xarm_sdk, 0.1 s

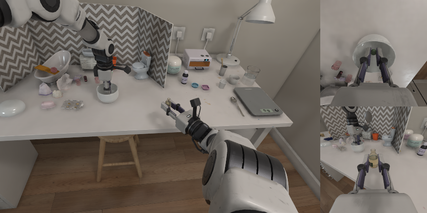R 695 161 871, 26 96 -4, 97 -26 0, 22. L 651 459 799, -1 0 -100, -74 -67 1, 13. Camera 230 -96 1326, 64 40 -66, 60 -80 10
right.set_servo_cartesian([694.9, 160.5, 871.1, 179.0, -87.8, 75.9])
right.set_gripper_position(193)
left.set_servo_cartesian([651.4, 458.6, 799.2, 179.7, 0.2, -48.1])
left.set_gripper_position(119)

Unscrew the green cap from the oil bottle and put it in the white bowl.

right.set_servo_cartesian([694.4, 160.3, 871.4, 178.6, -87.8, 76.3])
right.set_gripper_position(0)
left.set_servo_cartesian([651.0, 458.3, 783.1, 179.9, 0.1, -48.1])
left.set_gripper_position(0)
